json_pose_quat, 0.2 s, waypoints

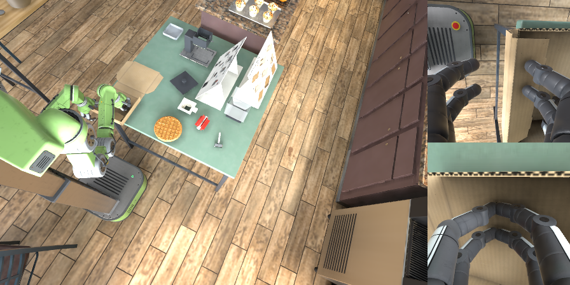R 470 -2 774, 30 2 -96, -96 0 -30, 0, tips 18 -7 146, 18 2 144, -18 0 143, -18 -8 146. L 318 99 820, 13 1 -99, 99 1 13, 54, tips 18 39 147, 18 -31 147, -18 -31 146, -18 40 146. Base. Camera -22 -723 2064, 38 7 -92, 43 -89 11
{"right": {"position": [0.470, -0.002, 0.774], "rotation": [0.112, -0.702, 0.697, -0.100], "gripper": 0.000, "thumb": [0.018, -0.007, 0.146], "index": [0.018, 0.002, 0.144], "middle": [-0.018, 0.000, 0.143], "ring": [-0.018, -0.008, 0.146]}, "left": {"position": [0.318, 0.099, 0.820], "rotation": [0.044, 0.701, 0.710, 0.048], "gripper": 0.054, "thumb": [0.018, 0.039, 0.147], "index": [0.018, -0.031, 0.147], "middle": [-0.018, -0.031, 0.146], "ring": [-0.018, 0.040, 0.146]}, "base": [0.000, 0.000, 0.000]}

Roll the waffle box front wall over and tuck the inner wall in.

{"right": {"position": [0.468, -0.004, 0.759], "rotation": [0.101, -0.703, 0.698, -0.095], "thumb": [0.018, 0.020, 0.130], "index": [0.018, -0.028, 0.123], "middle": [-0.018, -0.028, 0.123], "ring": [-0.018, 0.030, 0.121]}, "left": {"position": [0.317, 0.099, 0.820], "rotation": [0.045, 0.701, 0.710, 0.049], "gripper": 0.065, "thumb": [0.018, 0.044, 0.146], "index": [0.018, -0.037, 0.147], "middle": [-0.018, -0.038, 0.146], "ring": [-0.018, 0.046, 0.146]}}
